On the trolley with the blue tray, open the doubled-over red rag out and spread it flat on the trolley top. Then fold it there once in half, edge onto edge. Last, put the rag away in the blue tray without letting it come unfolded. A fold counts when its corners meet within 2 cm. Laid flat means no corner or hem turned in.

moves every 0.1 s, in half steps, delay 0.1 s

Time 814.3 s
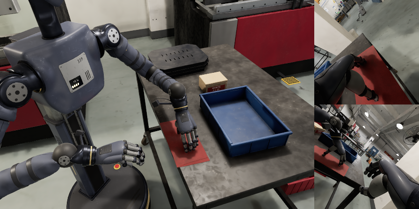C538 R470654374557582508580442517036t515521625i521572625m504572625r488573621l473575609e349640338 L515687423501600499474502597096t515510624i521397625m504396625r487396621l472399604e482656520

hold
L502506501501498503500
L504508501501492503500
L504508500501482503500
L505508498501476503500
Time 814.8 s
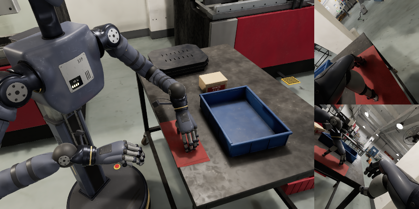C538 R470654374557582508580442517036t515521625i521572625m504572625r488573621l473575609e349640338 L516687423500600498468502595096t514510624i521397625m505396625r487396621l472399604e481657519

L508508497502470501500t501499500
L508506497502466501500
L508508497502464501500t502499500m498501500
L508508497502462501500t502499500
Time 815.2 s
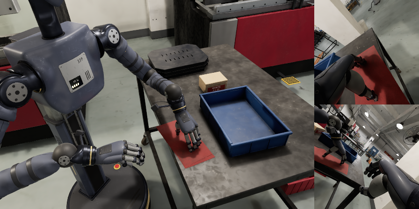C538 R470654374557582508580443517036t515521625i521572625m504572625r488573621l473575609e349640338 L517687422501600498447502585096t514510623i521397625m505396625r487396621l472399604e477660516

L507508498504462501500
L507508498501462503500t502498500m499501501
L507508498501464503500
L507508498502464501500t502497500
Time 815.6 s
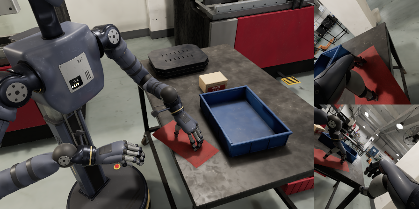C538 R470654374557582508580442517036t515521625i521572625m504572625r488573621l473575609e349640338 L518687422500600498427502568096t515509623i521397625m504396625r487396621l472399604e473664510

L509508499504466501500t502496501m499502501
L506508500503470503500t501497501
L504508501502480501500
hold
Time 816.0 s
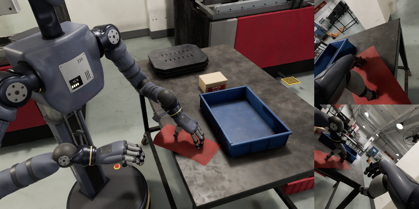C538 R470654374557582508580442517036t515521625i521572625m504572625r488573621l473575609e349640338 L520687421501600498415502552095t516507624i521397625m504396625r487396621l472399604e470667505

Lm499503501
L502510501501498503500
hold
Lm500502500
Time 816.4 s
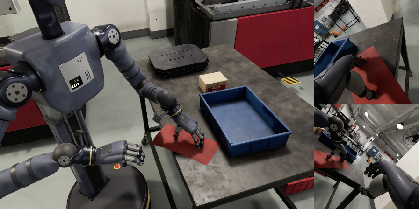C538 R470654374557582508580442517036t515521625i521572625m504572625r488573621l473575609e349640338 L520687421501600499414502551095t516507624i521397625m504397625r487396621l472399604e470667505

hold
L499502504t500488502i500510501m500508500r500509500l500507503
L493486506501498498500t499485501i500514500m500513500r500513500l500510505
L486470509498498495500i500512500r500513500l500511504
L477456515497500492500t499492499i500510500m500512500r500513500l500512502
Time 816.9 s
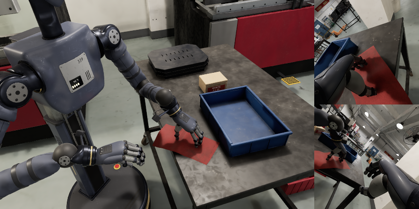C538 R471655374557582508580443517036t515521625i521572625m504572625r488573621l473575609e349640338 L518684422503600498414503550069t515493625i521410625m504408625r487408621l472409609e469667505

L465458523492500486500t500490499i500512500m500512500r500513500l500506501
L453472533487498478500t500494500i500511500m500512500r500511500l500504500
L443482538483498472500t500496500i500504500m500505500r500505500l500503500
L437488540484500470500t500501500i500501500m501500500r500502500l500504500
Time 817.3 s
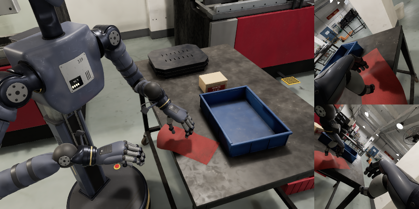C538 R471654374557582508580443517036t515521625i521572625m504572625r488573621l473575609e349640338 L509677428518598490415520549049t515486625i521421625m504421625r487421621l473418610e460668517

L437492542484500470500t501491499i500505500m500502500
L437496542484500470500t500498500i500502500e413472593
L440502539482500469500t500493499i500504499e411464586
L448510534482500469500t500503500i500499500e406462573
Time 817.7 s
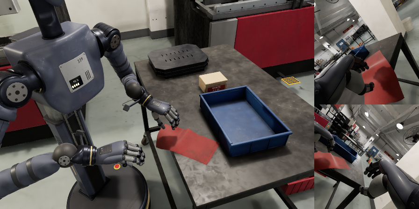C538 R470654374557582508580443517036t515521625i521572625m504572625r488573621l473575609e349640338 L497675437539589478422545544043t515481624i521424625m504422625r487422621l472420610e441662535

L455516528482500469500
L459522523482500469500
L461528524482500468500i500499500
L459532523482500468500
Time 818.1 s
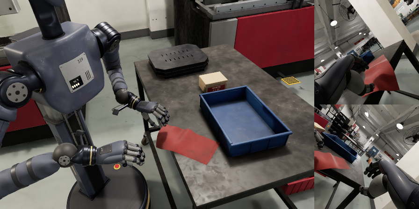C538 R470654374557582508580443517036t515521625i521572625m504572625r488573621l473575609e349640338 L489679442558574467435567536046t515484624i521423625m504423625r487422621l472420610e421654544

L466526515486502475500
L483512506
L497504501
hold
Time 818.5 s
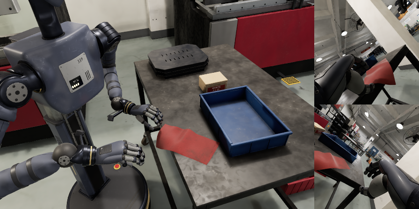C538 R471654374557582508580443517036t515521625i521572625m504572625r488573621l473575609e349640338 L485681444566565462443576532046t515484624i521423625m504423625r487422621l472420610e417652547

hold
hold
L506520496495502490500t500502500i500497500m500497500r500498500l500498500
L514536492488502480500
